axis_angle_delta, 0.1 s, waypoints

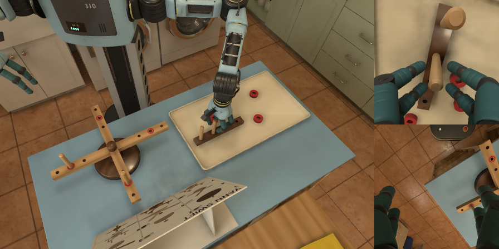R 411 -157 1106, 0 0 -100, 0 100 0, 112, tips 19 -66 131, 19 66 131, -19 66 131, -19 -66 131. L 350 488 868, 0 0 -100, -70 -71 0, 28, tips 19 22 131, 19 -22 131, -19 -22 131, -19 22 131. Base. Camera 903 401 1689, -55 -3 -83, -6 100 1

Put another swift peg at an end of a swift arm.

right position: 0.0 -0.1 0.0; rotation: 0.71 -0.70 -0.05 0.1
left gripper: 1.8; thumb: 0.0 -0.5 0.0; index: 0.0 0.5 0.0; middle: 0.0 0.5 0.0; ring: 0.0 -0.5 0.0
base: 0.0 0.0 0.0
